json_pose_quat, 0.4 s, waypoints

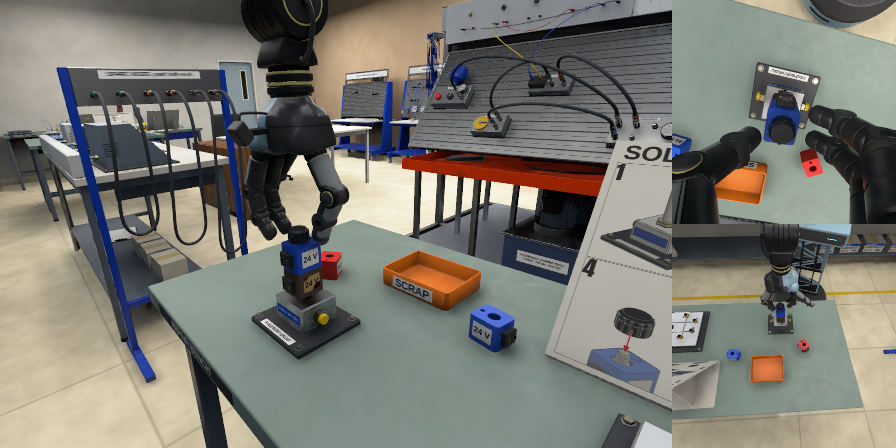R 705 6 963, 0 0 -100, -49 87 0, 49, tips 0 -38 175, 30 35 178, 0 35 178, -30 123 159. Camera 574 -483 1135, 34 88 -33, 93 -37 -4
{"arm": {"position": [0.705, 0.006, 0.963], "rotation": [0.002, -0.253, 0.967, 0.001], "gripper": 0.049, "thumb": [0.000, -0.038, 0.175], "index": [0.030, 0.035, 0.178], "middle": [0.000, 0.035, 0.178], "ring": [-0.030, 0.123, 0.159]}}

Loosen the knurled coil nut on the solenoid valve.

{"arm": {"position": [0.706, -0.001, 0.963], "rotation": [-0.002, 0.123, 0.992, 0.002], "thumb": [0.000, -0.037, 0.175], "index": [0.030, 0.034, 0.178], "ring": [-0.030, 0.126, 0.156]}}
